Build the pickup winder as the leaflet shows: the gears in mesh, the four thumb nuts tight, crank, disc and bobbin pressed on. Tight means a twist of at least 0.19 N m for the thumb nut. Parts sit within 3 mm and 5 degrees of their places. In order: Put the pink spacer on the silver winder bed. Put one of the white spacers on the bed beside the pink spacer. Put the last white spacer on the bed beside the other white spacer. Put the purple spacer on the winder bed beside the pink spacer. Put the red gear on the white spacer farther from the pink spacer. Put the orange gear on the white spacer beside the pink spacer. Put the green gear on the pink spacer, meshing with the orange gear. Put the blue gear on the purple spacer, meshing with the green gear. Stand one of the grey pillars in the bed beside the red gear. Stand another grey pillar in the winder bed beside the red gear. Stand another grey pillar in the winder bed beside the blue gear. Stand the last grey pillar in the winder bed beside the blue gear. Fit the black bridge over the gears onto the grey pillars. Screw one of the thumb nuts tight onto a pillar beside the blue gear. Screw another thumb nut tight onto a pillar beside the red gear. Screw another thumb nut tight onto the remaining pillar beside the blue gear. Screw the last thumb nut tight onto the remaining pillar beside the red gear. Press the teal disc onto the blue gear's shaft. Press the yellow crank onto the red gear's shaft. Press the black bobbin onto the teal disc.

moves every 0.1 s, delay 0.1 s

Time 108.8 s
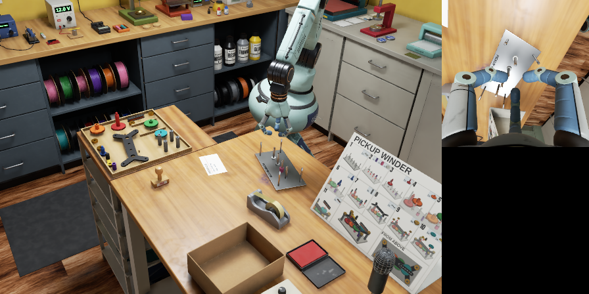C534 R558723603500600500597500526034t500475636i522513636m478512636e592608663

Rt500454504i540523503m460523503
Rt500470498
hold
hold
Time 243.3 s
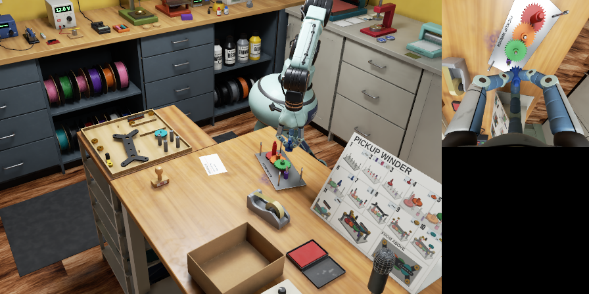C534 R568718575501600501596499528008t500488646i512507646m490505646e594622650

Rt501510495 B507493500
Rt501510495i483490489
Rt501510495
Rt501510495
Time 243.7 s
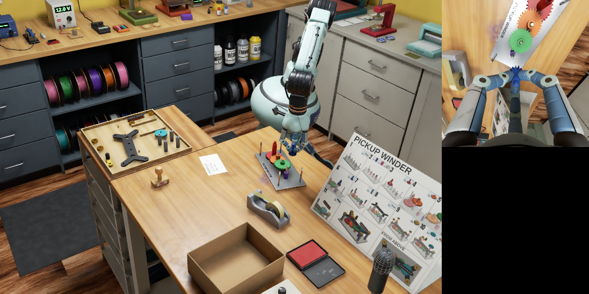C534 R569718571501600501596499528008t500488646i512507646m490505646e595622647

Rt501508496i485492491m511497495
Rt501506497i487493492m508498496
Rt501506497
Rt501506497i486492491
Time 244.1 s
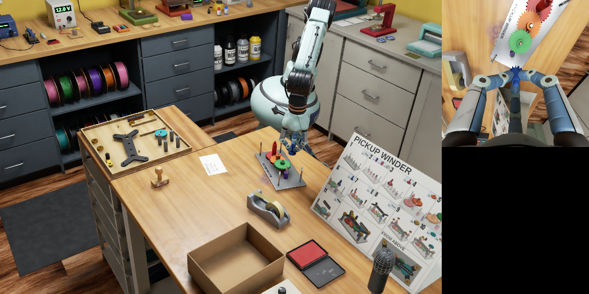C534 R569718572501600501596499528009t500488646i512507646m490506646e595622647

Rt501506497
hold
hold
R499503500500502500500
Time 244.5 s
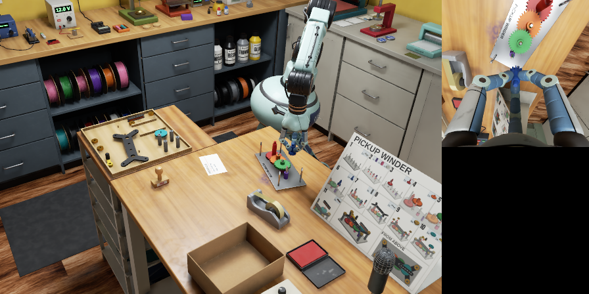C534 R569718572501600501596499528009t500488646i511507645m489506646e595622647

R498506500500504500500
R496510500500507500500
R494514501500509500500
R494516502500510500500
